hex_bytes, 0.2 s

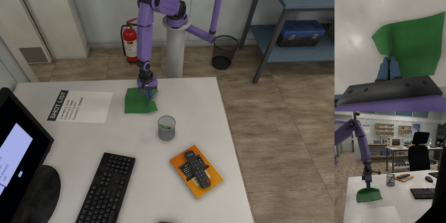R -86 886 789, 8 100 0, -100 8 0, 8. Camera 924, 0 79 61, 100 -1 0

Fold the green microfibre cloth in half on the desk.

80A86C7698D88017FEEBD
